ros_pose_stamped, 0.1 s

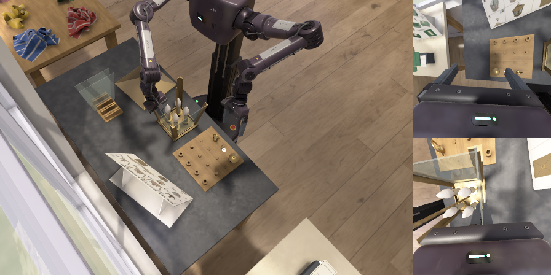R 538 46 220, -12 20 -97, 97 -18 -16, 3. L 450 426 397, 41 22 -88, -27 -90 -35, 110. Base. Camera 1183 762 1725, -40 -26 -88, -64 77 7
right_pose: {position: {x: 0.5376, y: 0.0460, z: 0.2199}, orientation: {x: -0.769, y: -0.629, z: -0.015, w: 0.118}}
right_gripper: {position: 0.0027}
left_pose: {position: {x: 0.4504, y: 0.4255, z: 0.3968}, orientation: {x: -0.956, y: 0.168, z: -0.191, w: 0.148}}
left_gripper: {position: 0.1100}
base: {forward: 0.0000, left: 0.0000, turn_left: 0.000}

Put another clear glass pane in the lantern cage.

right_pose: {position: {x: 0.5380, y: 0.0459, z: 0.2159}, orientation: {x: -0.769, y: -0.629, z: -0.014, w: 0.118}}
right_gripper: {position: 0.0000}
left_pose: {position: {x: 0.4500, y: 0.4255, z: 0.3969}, orientation: {x: -0.956, y: 0.169, z: -0.191, w: 0.149}}
base: {forward: 0.0001, left: 0.0000, turn_left: 0.000}
